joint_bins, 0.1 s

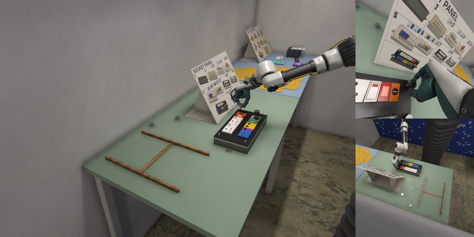R joints -16 57 73 25 -43 65, 314 -691 82, 0 0 -100, 53 -85 0, 10, tips 15 30 124, 15 64 125, 7 45 62, -10 43 56, -22 42 51. Torso joints 454. Base. Camera 667 354 599, -2 -87 -48, -100 5 -4

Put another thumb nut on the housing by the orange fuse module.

131 126 126 127 128 126 0 128 128 128 128 128 128 128 128 128 128 128 128 128 128 128 128 128 128 128
